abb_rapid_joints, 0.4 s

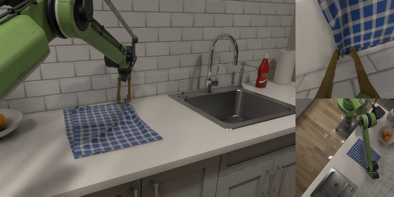R joints -53 69 111 5 79 -28, 660 845 935, 3 21 -98, -99 16 1, 36. Torso joints 359. Camera 251 -263 1352, 42 85 -33, 90 -44 1
MoveAbsJ [-52.7,69.4,111.3,5.3,79.0,-28.4], vmax, fine, tool0;
g_MoveTo 36.4;
Set_torso [359.4];

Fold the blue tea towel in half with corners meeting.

MoveAbsJ [-52.7,67.2,110.3,5.6,79.0,-28.4], vmax, fine, tool0;
